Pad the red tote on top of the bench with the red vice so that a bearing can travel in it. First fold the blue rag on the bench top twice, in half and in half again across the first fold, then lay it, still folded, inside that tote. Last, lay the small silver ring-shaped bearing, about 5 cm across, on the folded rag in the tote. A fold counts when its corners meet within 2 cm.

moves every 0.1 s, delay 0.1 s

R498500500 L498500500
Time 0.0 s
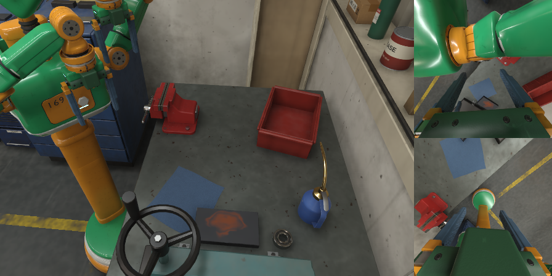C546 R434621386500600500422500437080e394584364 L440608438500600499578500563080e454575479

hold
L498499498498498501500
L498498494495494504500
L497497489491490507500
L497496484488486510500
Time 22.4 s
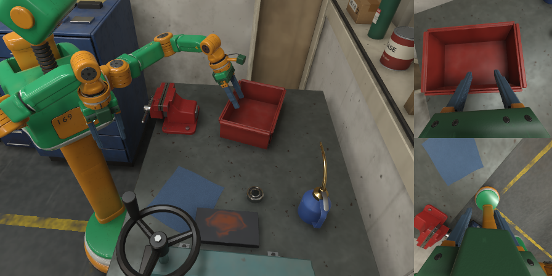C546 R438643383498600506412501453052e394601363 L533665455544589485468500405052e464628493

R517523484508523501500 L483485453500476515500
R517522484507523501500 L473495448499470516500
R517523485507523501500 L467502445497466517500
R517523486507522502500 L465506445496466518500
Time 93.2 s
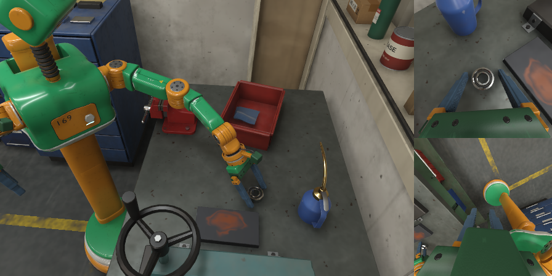C546 R384650352510599511425500566029e334615347 L541690370545583467442500419072e480634428

L499499501500500500492
hold
hold
L498500502500500499492
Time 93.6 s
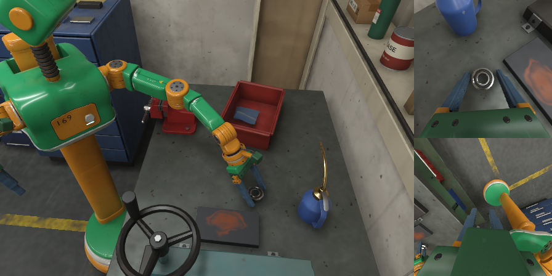C546 R384650352510599511425500566029e334615347 L541690370545583467442500419064e479635428

hold
L498499501500500500492
hold
L498499501499500500492
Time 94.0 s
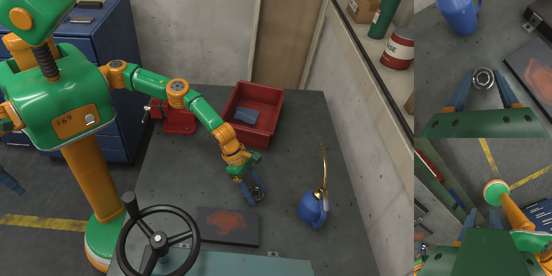C546 R384650352510599511425500566029e334615347 L541690370545583468442500419051e480634428

hold
hold
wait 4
L499499502
hold
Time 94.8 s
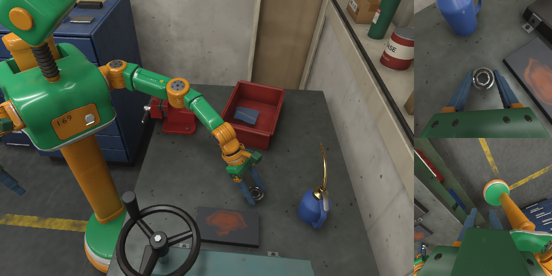C546 R384650352510599511425500566029e334615347 L541690370545583467442500419051e480634429

L499499502500500500500
hold
L498499501
L498497501
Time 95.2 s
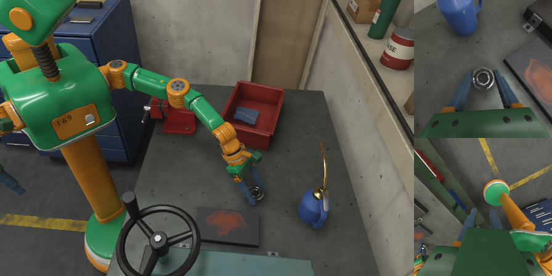C546 R384650352510599511425500566029e334615347 L541690370545583467442500419051e480634429

L496488503
L494479505
L493473509
L492468514500499501500
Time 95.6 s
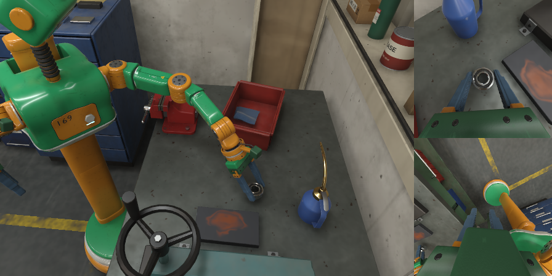C546 R384650352510599511425500566029e334615347 L540683372546583467442500419051e482630434

L492463523501497502500
L492459531501496502500
L492461537501495502500
L494466543501495503500
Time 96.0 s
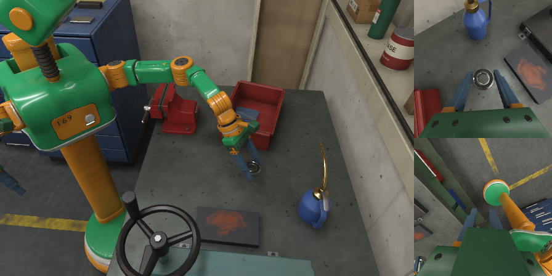C546 R384650352510599511425500566029e334615347 L537668382545584469445499416051e483624443

L497474552502495503500
L501483559502495503500
L503492563502495502500
L504497565502495502500
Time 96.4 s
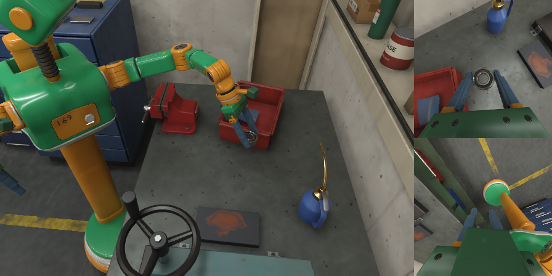C546 R384650352510599511425500566029e334615347 L537659408545586474452498412051e482622464

L505498565502495502500
L505499565502494503500
L505499565503494502500
L505499566503495502500
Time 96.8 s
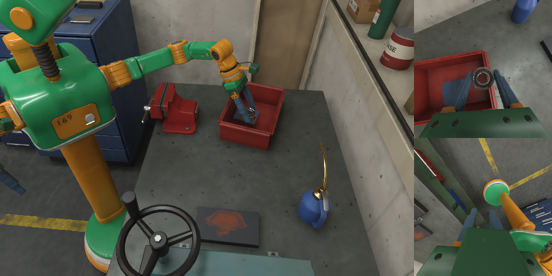C546 R384650352510599511425500566029e334615347 L540658436543588478458498409051e477627478

L505501564502495502500
L504506559502495502500
L503516544502496501500
L502526528
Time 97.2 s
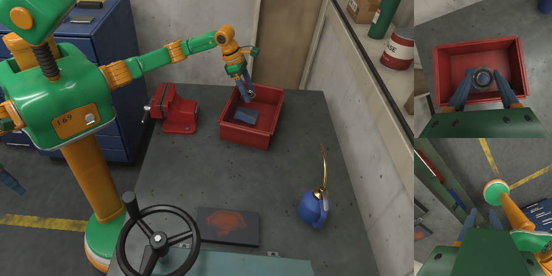C546 R384650352510599511425500566029e334615347 L542662459542589482464498407051e473631484

L501533515e492512509
L500535508e493511506
L499530504501500500500e495509504
L498523502
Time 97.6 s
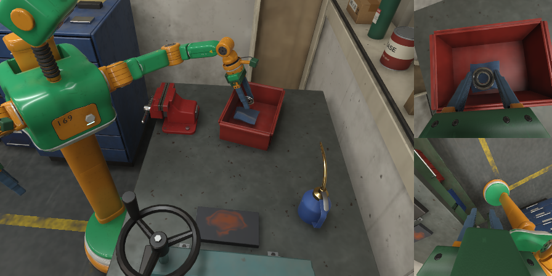C546 R384650352510599511425500566029e334615347 L543676464542589484465500406051e470635487

L498518502
L498515501
L498514501
L498513500
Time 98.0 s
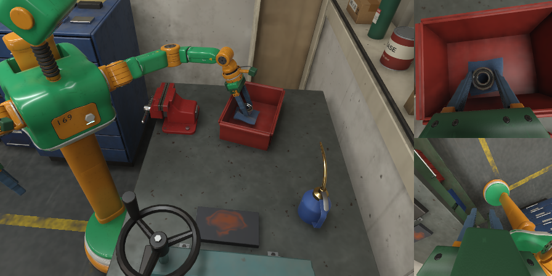C546 R384650352510599511425500566029e334615347 L543684464542589484465500406051e469636488

L498508500
hold
hold
hold
hold
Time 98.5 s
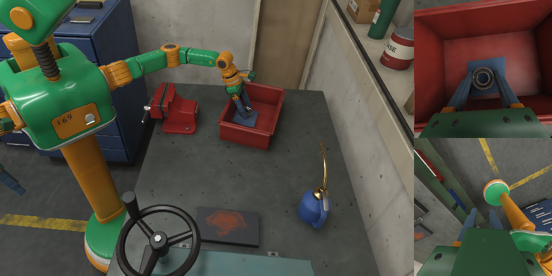C546 R384650352510599511425500566029e334615347 L543686464542589484465500406051e469637488

hold
hold
hold
L499499499
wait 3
L498500500500500500515
L498501500
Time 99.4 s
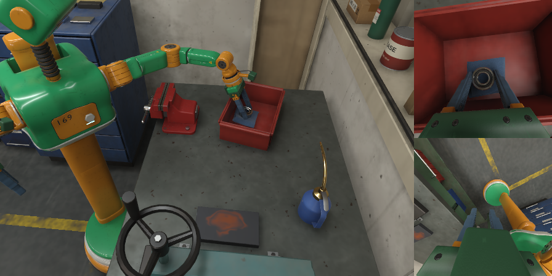C546 R384650352510599511425500566029e334615347 L543687464542589484465500406051e469636488

hold
L498498501
L497490501
L496481501
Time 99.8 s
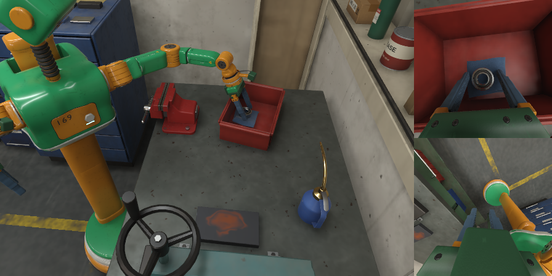C546 R384650352510599511425500566029e334615347 L543685464542589484465500406066e469636488

L494475502
L492472502
L489467502500500499500
L483463502
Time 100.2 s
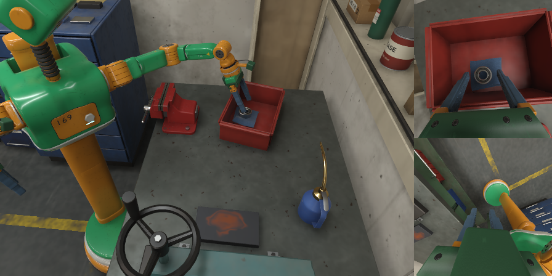C546 R384650352509599511425500566029e334615347 L540673465543589483464500407066e468636489

L473466504499499499500
L465474505e488511509
L459491507
L459510507
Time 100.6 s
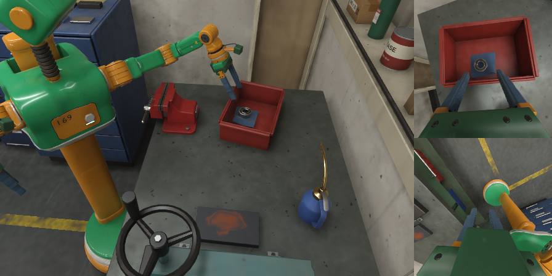C546 R384650352509599511425500566029e334615347 L526663467545588483465500406066e462641494

L473528504
L487539500
L496539498
L498530498500501501500
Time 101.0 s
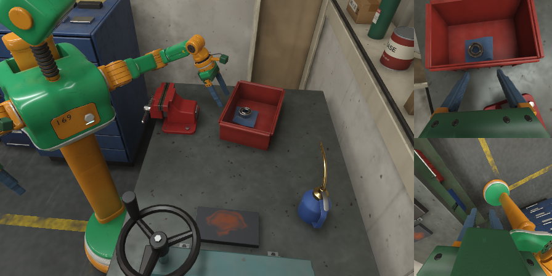C546 R384650352510599511425500566029e334615347 L519675468544588484465500406066e453646497

L498517498
hold
hold
hold
L505499498
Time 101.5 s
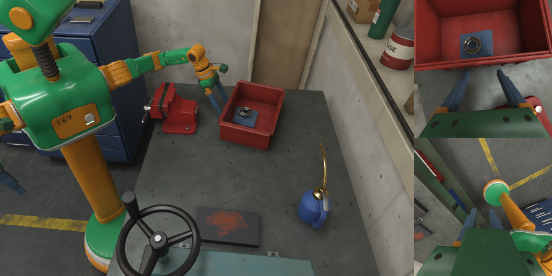C546 R384650352510599511425500566029e334615347 L519681467544588483465500406066e451648498

L512500496
L514500495
L514500495
L517499494
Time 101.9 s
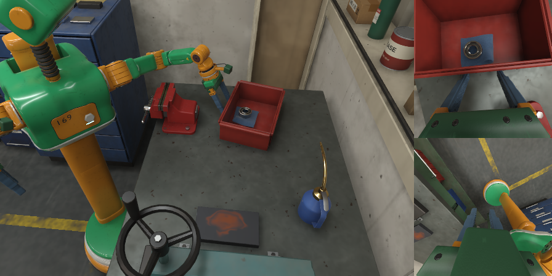C546 R384650352510599511425500566029e334615347 L524681465543589483465500406066e456645496

L521499493499500498500
L523499493499500497500
L524500493499500497500
L524500493499500497500
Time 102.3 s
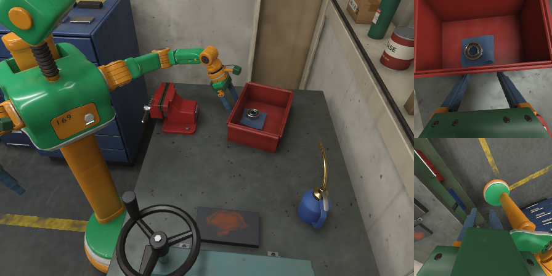C546 R384650352510599510425501566029e334615347 L533681463545588482464499407066e462642493

L525499493
L524499493500500497500
L523499493500500497500
L523499493499500497500
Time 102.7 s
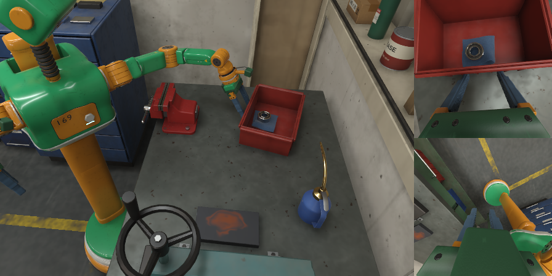C546 R384650352510599510425500566029e334615347 L544681460547586482464500407066e469637488

L524499494
L521499495500500498500
L518500495500499497500
L516500496
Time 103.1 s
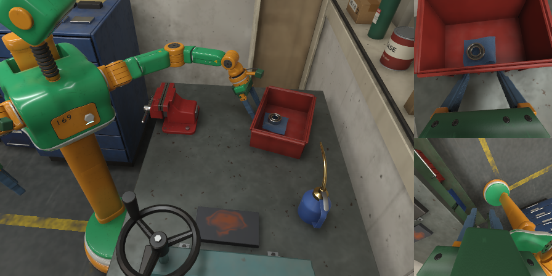C546 R384650352510599510425500566029e334615347 L552681457548585481464499407066e474632482

L512499498499500498500
L507498499
hold
hold
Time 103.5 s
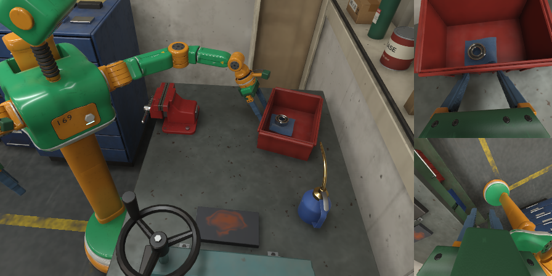C546 R384650352510599510425500566029e334615347 L558681456550584480464499407066e477630477

L499500500
hold
hold
L488494503
L477487505
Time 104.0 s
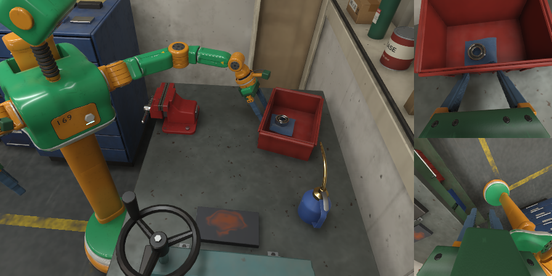C546 R384650352510599511425500566029e334615347 L558681456551584480464499407066e476631479

L471478505500500500500
L469470504500501501500
L468460501501501502500
L468453499501501503500
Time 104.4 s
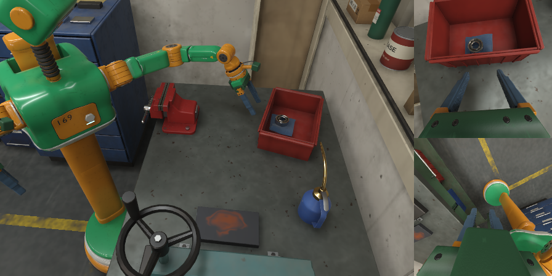C546 R384650352509599511425500566029e334615347 L546670458551584480464500407066e470636488

L469450497501501504500
L470452497
L474460498501501503500
L480471499
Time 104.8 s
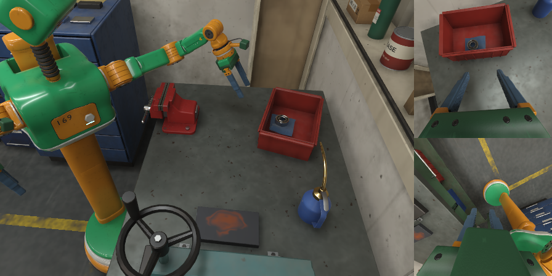C546 R384650352509599511425500566029e334615347 L534652457548585481463500407066e471633487

L489485499500501502500
hold
hold
hold
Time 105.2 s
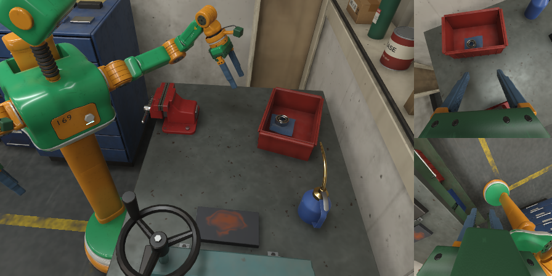C546 R384650352510599511425500566029e334615347 L529644457546586480462499408066e472630485

hold
hold
L498499500
hold
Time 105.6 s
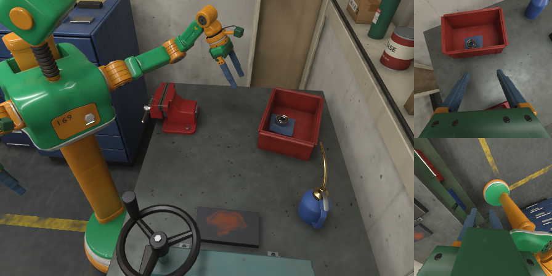C546 R384650352510599511425500566029e334615347 L529644457546587480461499408066e472630485

hold
hold
hold
hold
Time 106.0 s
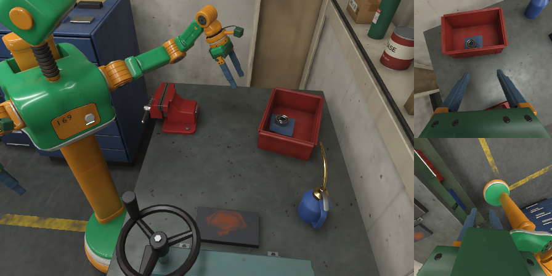C546 R384650352510599511425500566029e334615347 L529644457546587480461499408066e472630485

done
